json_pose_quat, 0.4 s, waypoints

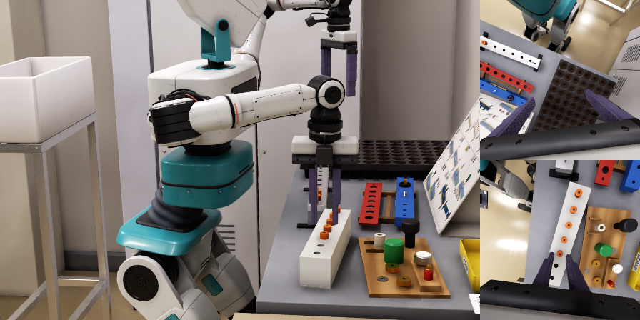R 426 -345 110, -1 0 -100, 98 19 0, 30. L 317 332 262, 0 0 -100, -66 75 0, 128. Base. Camera 739 -1769 615, -32 91 -25, 95 32 -3
{"right": {"position": [0.426, -0.345, 0.110], "rotation": [0.004, -0.635, -0.772, 0.000], "gripper": 0.030}, "left": {"position": [0.317, 0.332, 0.262], "rotation": [0.001, -0.352, 0.936, -0.001], "gripper": 0.128}, "base": [0.000, 0.000, 0.000]}

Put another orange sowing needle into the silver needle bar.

{"right": {"position": [0.426, -0.343, 0.079], "rotation": [-0.001, -0.635, -0.773, 0.000]}, "left": {"position": [0.316, 0.332, 0.262]}}
